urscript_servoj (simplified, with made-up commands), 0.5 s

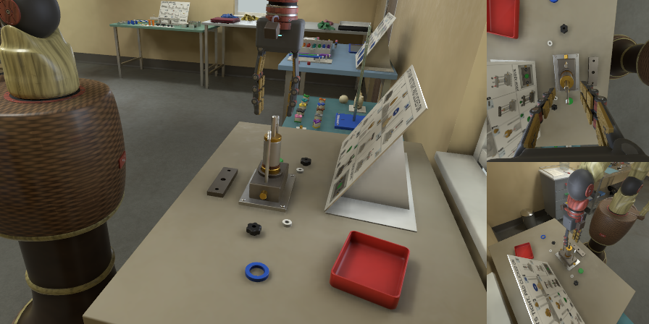R joints 13 15 27 90 0 49 -87, 592 -132 1016, -1 1 -100, -96 28 1, 55. Torso joints 256. Base. Camera 495 -913 1263, 4 89 -44, 100 -3 3
servoj([0.2345, 0.2595, 0.4730, 1.5672, 0.0050, 0.8467, -1.5261])
rq_move(148)
set_torso([0.256])
set_base([0.000, 0.000, 0.0000])

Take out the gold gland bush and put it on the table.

servoj([0.2413, 0.3082, 0.5071, 1.5576, 0.0021, 0.7661, -1.5309])
